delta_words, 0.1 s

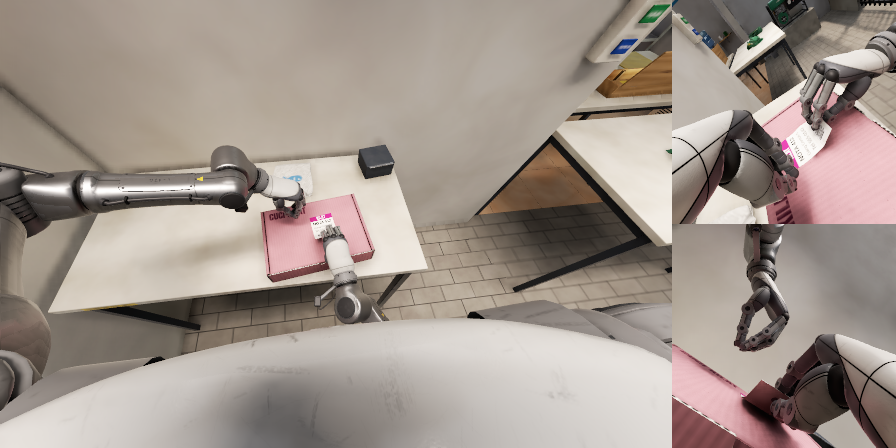R -28 620 332, -20 55 81, -13 -84 53, 0, tips 18 45 133, 25 56 135, 7 57 135, -11 54 130. L -131 575 384, 0 100 0, -97 0 -25, 0, tips 18 -45 134, 25 -55 135, 6 -53 135, -11 -56 131. Base. Camera 723, 0 86 51, 100 0 0

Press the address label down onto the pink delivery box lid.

R right 0t494512496i498492497m500496498r500499499 L right 6 down 2 away 2 tipaway 0t500497500i499503499m500501500r500500500 B500500500
